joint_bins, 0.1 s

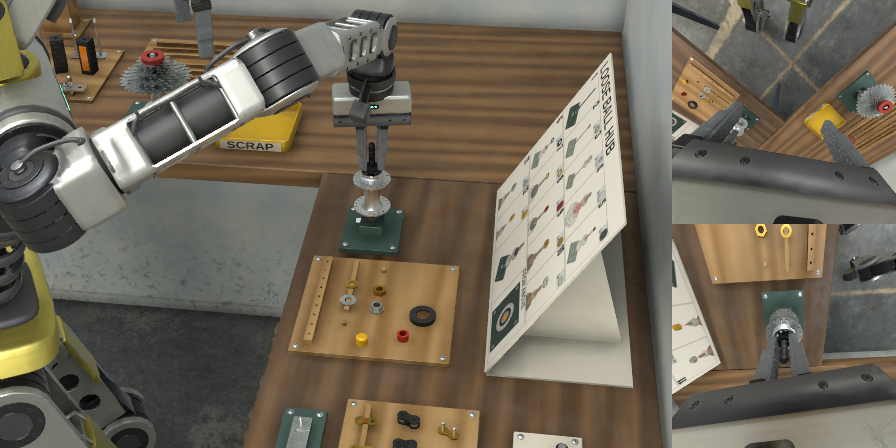R joints 110 0 -128 60 -52 71 157, 533 -14 127, 0 0 -100, -94 34 0, 15. L joints 131 39 -94 114 128 -97 76, 319 121 324, 0 0 -100, 0 100 0, 110. Torso joints 433. Base. Camera 1 -1300 1046, 28 75 -60, 93 -36 -3

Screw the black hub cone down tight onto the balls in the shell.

126 129 133 128 123 130 96 70 128 128 128 128 128 128 128 255 128 128 128 128
